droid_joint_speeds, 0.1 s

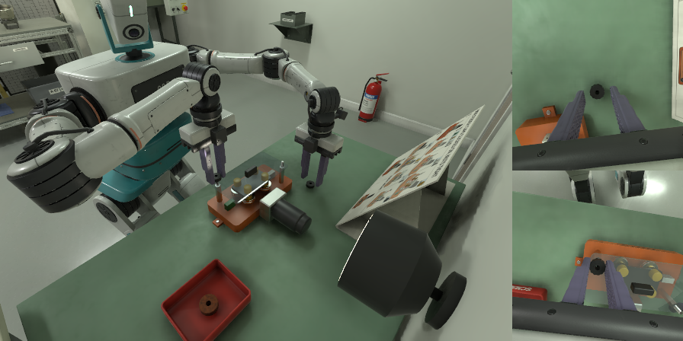R joints 101 32 -83 116 -75 97 -77, 358 -91 127, 0 1 -100, 29 96 0, 26. L joints 93 18 -93 65 -87 89 118, 571 113 40, 0 0 -100, 95 -32 0, 44. Torso joints 241. Base. Camera 692 -508 575, -35 69 -64, 89 45 -1

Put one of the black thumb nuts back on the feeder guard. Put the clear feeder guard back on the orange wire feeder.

[-0.02, -0.01, -0.02, 0.01, -0.03, -0.02, 0.01, 0.85, 0.00, 0.00, 0.00, 0.00, 0.00, 0.00, 0.00, 0.65, 0.000, 0.000, 0.000, 0.00]
